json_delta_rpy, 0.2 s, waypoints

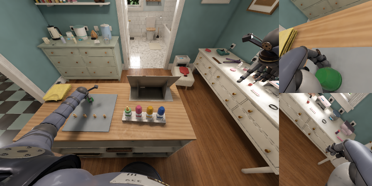R 604 -452 405, 0 0 -100, 43 -90 0, 96, tips 15 -12 123, 21 106 124, 4 106 125, -13 107 122, -28 104 102. L 557 571 37, 0 0 -100, -64 -77 0, 60, tips 15 -9 124, 24 -84 125, 6 -84 125, -10 -40 66, -21 -39 60. Base. Camera 128 16 705, 66 14 -74, 20 -98 0

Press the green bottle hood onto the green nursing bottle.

{"right": {"position": {"x": -0.1, "y": -0.3, "z": -0.1}, "thumb": {"thumb_x": 0.0, "thumb_y": 0.1, "thumb_z": 0.0}}, "left": {"position": {"x": -0.2, "y": -0.7, "z": -0.3}, "rotation": {"roll": 0.1, "pitch": 0.0, "yaw": 0.0}, "thumb": {"thumb_x": 0.0, "thumb_y": -0.2, "thumb_z": 0.0}, "index": {"index_x": 0.0, "index_y": -0.2, "index_z": 0.0}, "middle": {"middle_x": 0.0, "middle_y": 0.3, "middle_z": 0.0}, "ring": {"ring_x": 0.0, "ring_y": 0.0, "ring_z": -0.3}, "little": {"little_x": 0.3, "little_y": 0.1, "little_z": 0.0}}, "base": {"forward": 0.0, "left": 0.2, "turn_left": 0.0}}
